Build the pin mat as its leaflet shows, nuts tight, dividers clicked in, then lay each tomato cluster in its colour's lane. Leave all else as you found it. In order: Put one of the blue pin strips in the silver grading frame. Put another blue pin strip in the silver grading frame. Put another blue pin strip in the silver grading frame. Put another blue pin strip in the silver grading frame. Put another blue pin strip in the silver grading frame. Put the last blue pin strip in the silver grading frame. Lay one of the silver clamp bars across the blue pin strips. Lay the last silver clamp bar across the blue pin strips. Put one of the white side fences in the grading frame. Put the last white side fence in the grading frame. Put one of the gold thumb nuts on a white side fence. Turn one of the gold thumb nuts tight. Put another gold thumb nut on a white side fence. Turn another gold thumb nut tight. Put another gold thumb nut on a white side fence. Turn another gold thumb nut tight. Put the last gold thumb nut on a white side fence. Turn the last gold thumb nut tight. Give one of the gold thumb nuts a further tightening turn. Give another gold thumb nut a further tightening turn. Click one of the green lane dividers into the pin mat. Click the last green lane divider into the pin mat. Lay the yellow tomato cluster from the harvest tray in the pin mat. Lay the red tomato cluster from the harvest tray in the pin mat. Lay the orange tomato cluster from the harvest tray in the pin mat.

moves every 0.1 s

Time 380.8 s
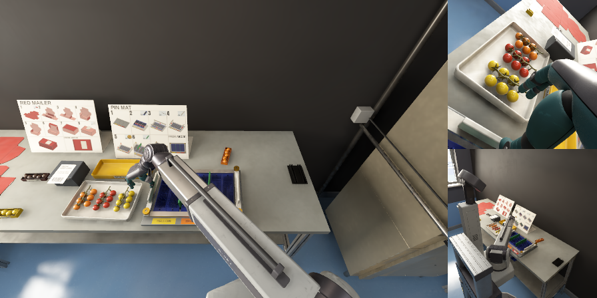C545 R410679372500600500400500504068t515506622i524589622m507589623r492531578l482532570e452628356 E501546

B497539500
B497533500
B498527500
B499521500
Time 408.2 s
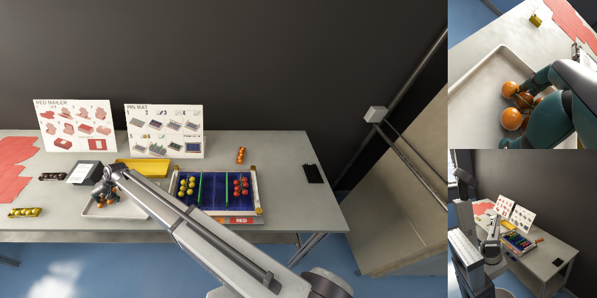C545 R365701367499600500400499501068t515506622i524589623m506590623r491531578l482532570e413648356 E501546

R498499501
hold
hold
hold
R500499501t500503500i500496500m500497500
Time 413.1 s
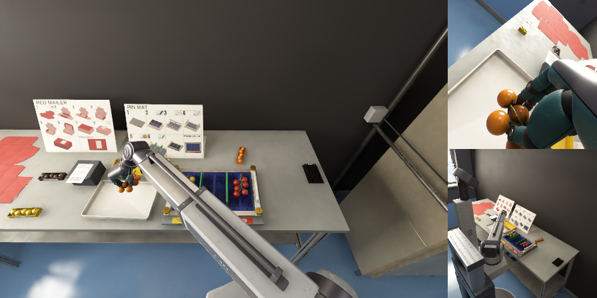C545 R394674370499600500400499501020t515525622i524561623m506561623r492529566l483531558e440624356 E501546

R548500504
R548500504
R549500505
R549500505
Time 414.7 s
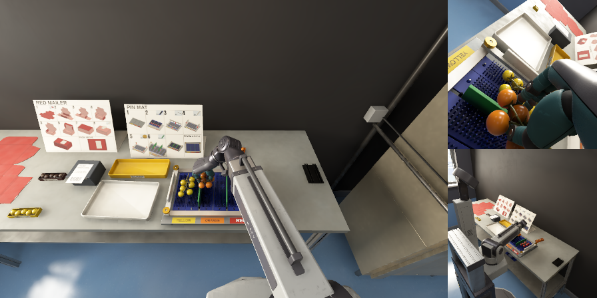C545 R478675375499600500400499501020t515525622i524561623m506561623r492529566l483531558e513624355 E501546

R524518503
R513524503
R505525502
R501520501
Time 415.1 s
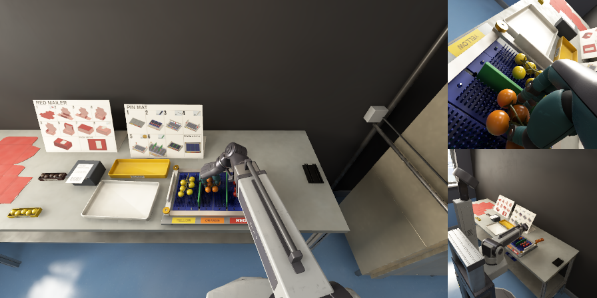C545 R484686376499600500400499501020t515525622i524561623m506561623r492529566l483531558e518632355 E501546

R500515501
R501513501
R501511500t501509497m499496498
R501506500
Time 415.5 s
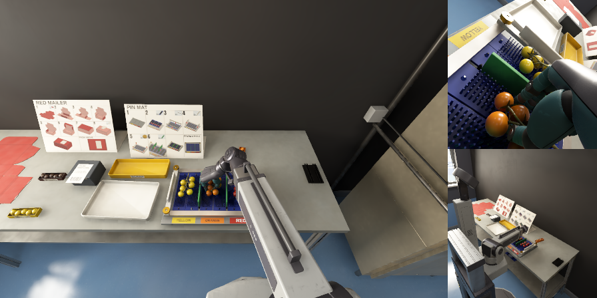C545 R484691376500600500400500501020t515526622i524561623m506561623r492529566l483531558e518637356 E501546

R501502501
hold
hold
Rt500505499m500497499
Rt500502500i500499500m500499500r500500499
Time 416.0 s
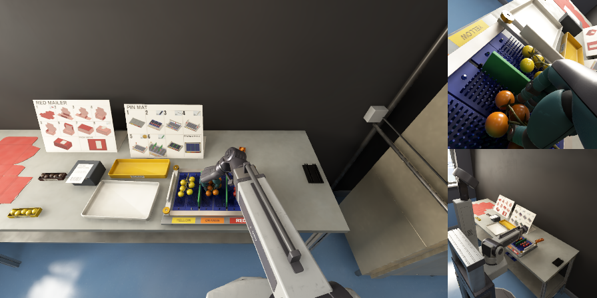C545 R484691376500600500400500501020t516526621i524561623m506561622r492529566l483531558e518637356 E501546

Rt500499500i500501500m500501500r500500501
Rr499500500
Rt500499500m500501500r500500499
Ri500501500m500501500r500500499
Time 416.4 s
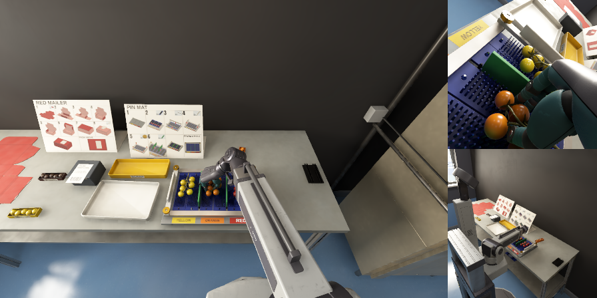C545 R484691376500600500400500501023t515524622i524562623m506562623r492529566l483531558e518637356 E501546

Rt500497500i500504500m500503500
Rt500495500i500508500m500507500r500500503l500500502
Rt500494500i500509500m500508500r499500503
Ri500506500m501507500r499500503l500501508
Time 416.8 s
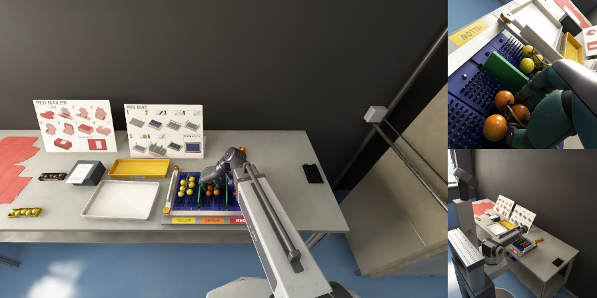C545 R484691376500600500400500501032t515520622i524569623m506566622r492529568l483531560e518637356 E501546

Rt500498500i500502500m501508501r499500503l500501506
Rm501508501r500501503
Rm501508502r500501503
Rm501509502r500501503l500501502
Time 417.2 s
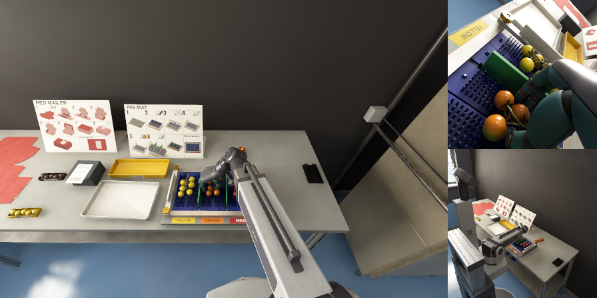C545 R484691376499600500400499502036t515519622i524572623m506568622r492530573l482531565e518637356 E501546

Rt499500501r499501503l500501502
Rm501509501r499501503l500501502
Rm501510501r500501503l500501502
R499498500r500500502l500500502
R498488500m500510501l500500503
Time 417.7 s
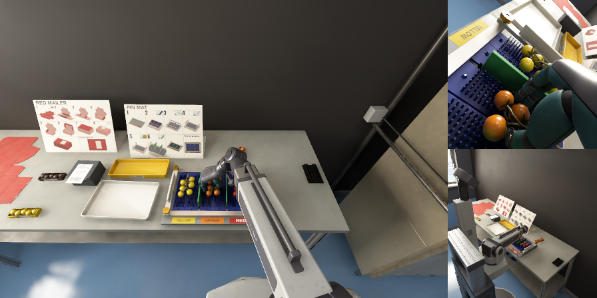C545 R484691376499600500400499502037t515519622i524571623m507571622r491531578l482533568e518637355 E501546

R498478500t500501500m500509502l500500503
R500475501t500502500m500505501
R501477501m500497500
R502486501m500493499
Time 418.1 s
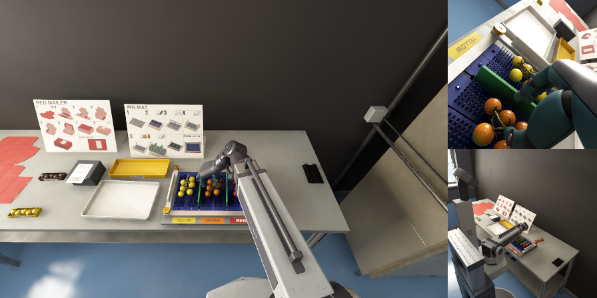C545 R484682376500600500400500501040t515520622i524571623m507579624r491531578l482532570e518629355 E501546

Rt500502500
R501499501t500503500
hold
hold
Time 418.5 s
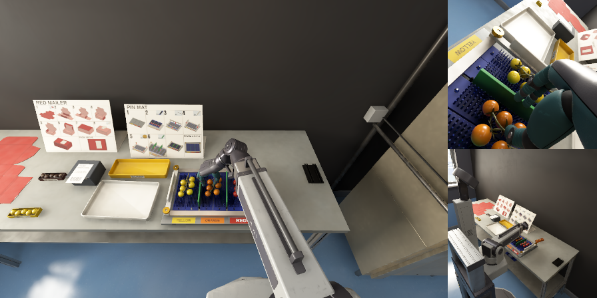C545 R484679376500600500400500501034t515522622i524571623m507572623r491531579l482532570e518628355 E501546

hold
R501490497t500497500i500503500m500502500
R501478492t500494500i500507500m500506500
R501468488t500491500i500510500m500509500
